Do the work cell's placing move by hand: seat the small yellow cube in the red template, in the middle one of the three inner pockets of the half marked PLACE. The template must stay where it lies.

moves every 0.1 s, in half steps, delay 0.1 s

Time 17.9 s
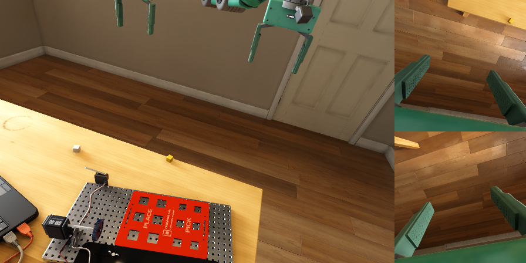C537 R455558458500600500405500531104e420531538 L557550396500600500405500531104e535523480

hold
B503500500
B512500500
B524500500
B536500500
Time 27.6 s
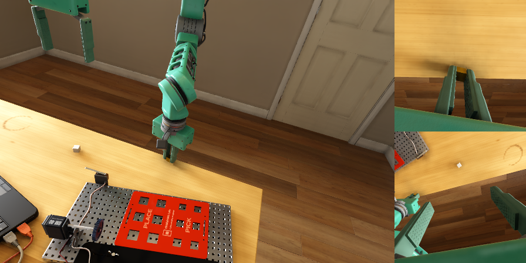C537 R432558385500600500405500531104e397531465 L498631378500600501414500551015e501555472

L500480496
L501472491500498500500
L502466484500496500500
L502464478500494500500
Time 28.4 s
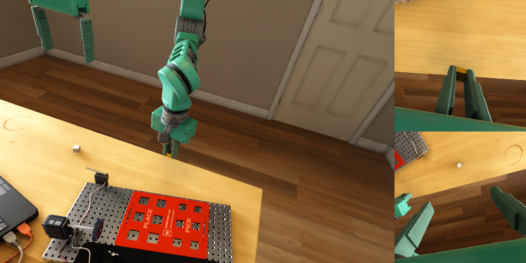C537 R432558385500600500405500531104e397531465 L498619371500600500411500545015e501555466

L493474436500484500500
L493480425500482500500
L491488419500480500500
L494494416500478500500
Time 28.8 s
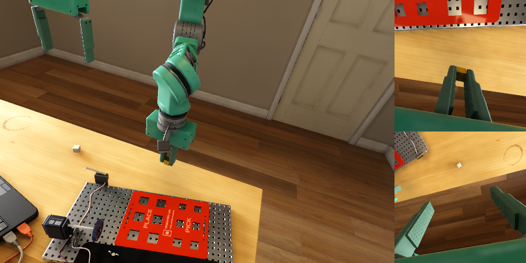C537 R432558385500600500405500531104e397531465 L496615358500600501406500535015e500557454

L494498418497480499500
L498500421497480499500
L498504427498482501500
L500506431498484501500
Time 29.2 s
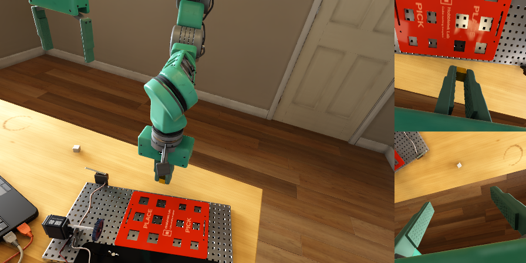C537 R432558385500600500405500531104e397531466 L495615342500600500402500521015e500557438

L501510439500486500500
L498514449500488500500
L499514460498490501500
L499516470
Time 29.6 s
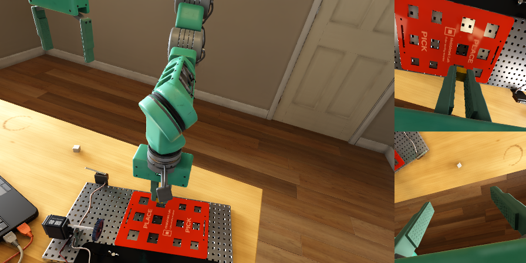C537 R432558385500600500405500531104e397531466 L495617330500600501401500512015e499556425

L501514476497496499500
L500512485
L500508489500498500500
L500508496
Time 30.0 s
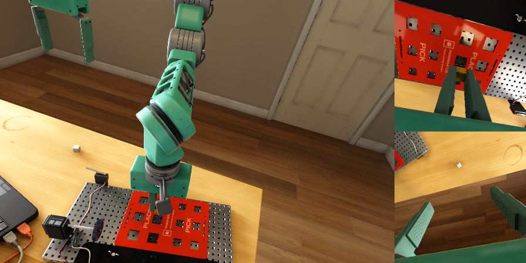C537 R432558385500600500405500531104e397531465 L495619326500600500400500509015e499555421

L500504496
L501502497
hold
hold
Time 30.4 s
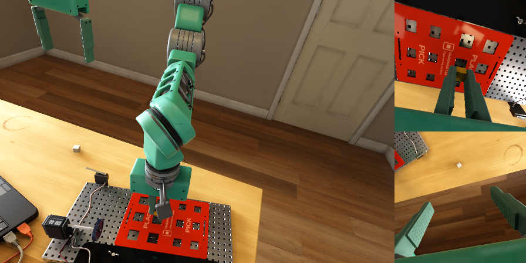C537 R432558385500600500405500531104e397531465 L495620325500600500400500509015e499555420

L501502502
L501504502
L499508503
L499510503
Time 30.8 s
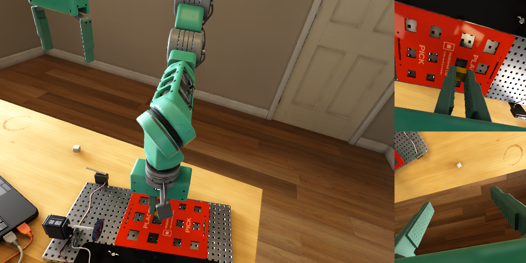C537 R432558385500600500405500531104e397531465 L495621325500600500400500509015e499555420

L498512501
L500514500
L500516500
L500516500
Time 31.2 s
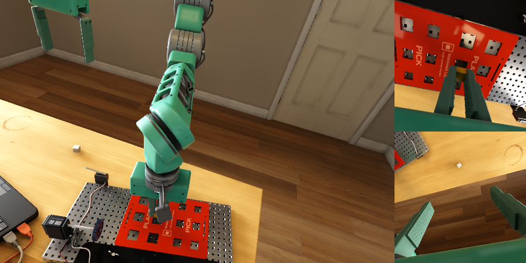C537 R432558385500600500405500531104e397531465 L495623325500600500400500509015e499555420

L500516500
L499514498
L499514498
L499512498
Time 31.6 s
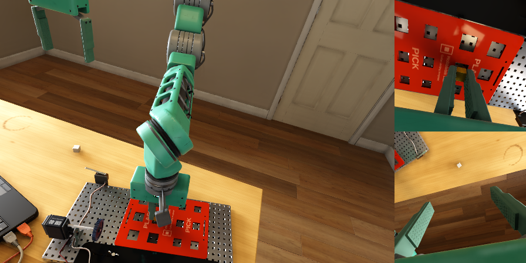C537 R432558385500600500405500531104e397531465 L495626325500600500400500509015e499556420

L500510500
L502506499
hold
hold
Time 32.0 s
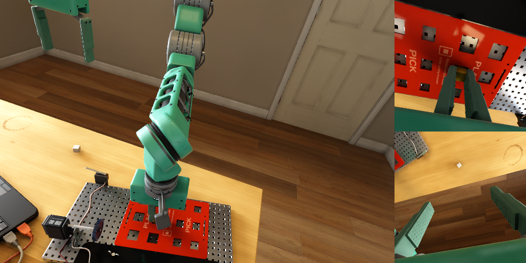C537 R432558385500600500405500531104e397531465 L495628325500600500400500509015e499556419

hold
L500502500500500500515
L500502500500500500506
hold
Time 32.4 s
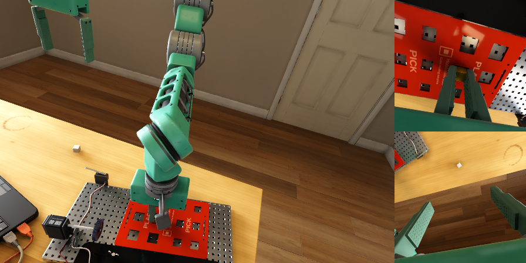C537 R432558385500600500405500531104e397531465 L495628325500600500400500509015e499556419

hold
hold
hold
L499498503
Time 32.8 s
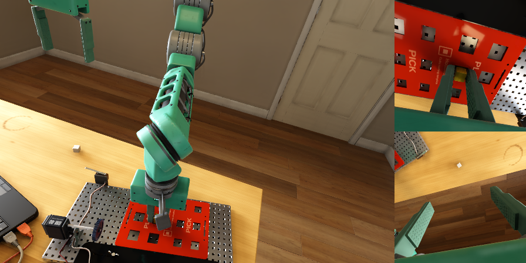C537 R432558385500600500405500531104e397531465 L495628325500600500400500509021e499556419

L498494501
L498486501
L500478500
L500470500500500500510
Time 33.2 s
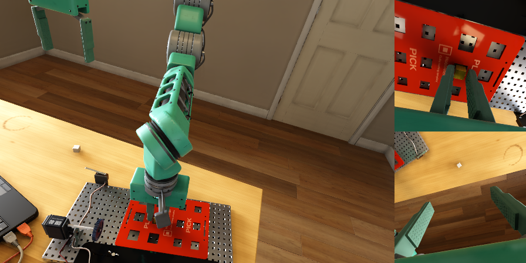C537 R432558385500600500405500531104e397531465 L495626325500600500400500509021e499556420

L500464500
L499458498500500500525
L500454500
L500452500500500500538
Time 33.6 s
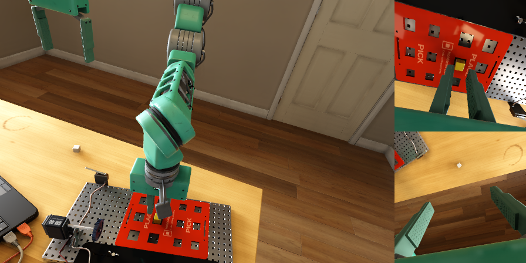C537 R432558385500600500405500531104e397531465 L495619325500600500400500509025e499555420

L503452501
L502452499502500499538
L499450498
L499454498500500500535
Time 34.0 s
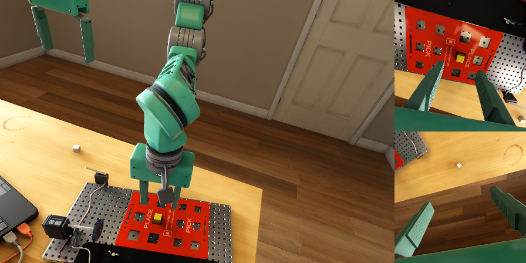C537 R432558385500600500405500531104e397531465 L495610325500600500400500509059e499554420

L500458500
L501464502500500500531
L500468500
L499474498
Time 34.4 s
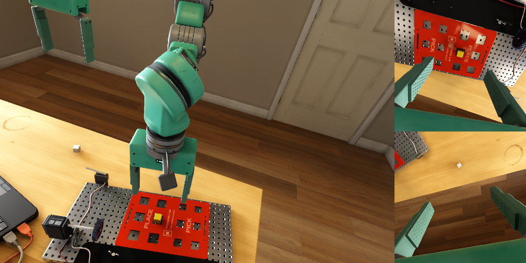C537 R432558385500600500405500531104e397531465 L495601325500600499400500509095e499552419

L499482498
L500490500
hold
hold
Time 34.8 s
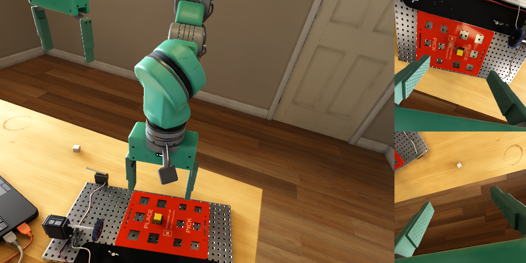C537 R432558385500600500405500531104e397531465 L495598325500600499400500509104e499551419

hold
hold
hold
hold
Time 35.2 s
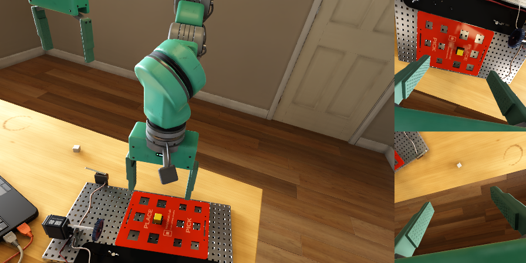C537 R432558385500600500405500531104e397531465 L495598325500600500400500509104e499551419

hold
hold
hold
hold
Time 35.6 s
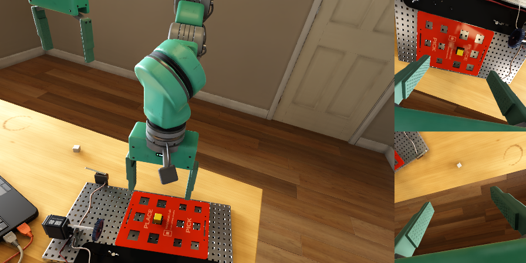C537 R432558385500600500405500531104e397531465 L495598325500600500400500509104e499551419

hold
hold
hold
hold
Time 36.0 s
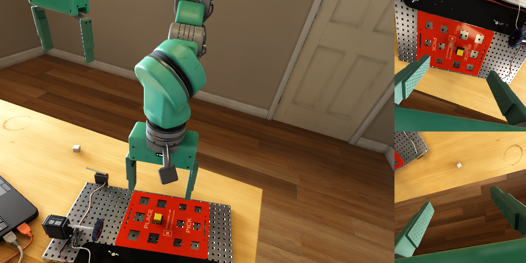C537 R432558385500600500405500531104e397531465 L495598325500600500400500509104e499551419

hold
hold
hold
hold
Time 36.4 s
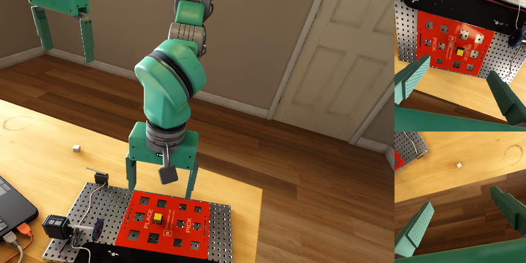C537 R432558385500600500405500531104e397531465 L495598325500600500400500509104e499551419

done
